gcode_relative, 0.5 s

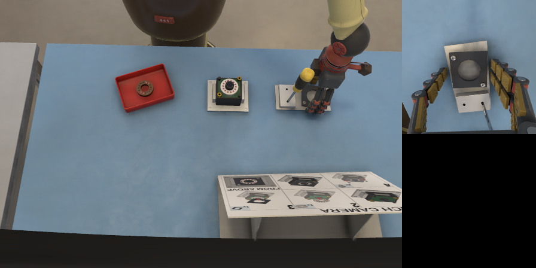R 393 474 28, 0 0 -100, 100 3 0, 84. Base. Camera 934 202 1029, -35 -3 -94, -13 99 1

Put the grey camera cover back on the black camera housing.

G91 G1 X0.3 Y0.3 Z-0.3 A0.0 B0.0 C0.0 S58.9
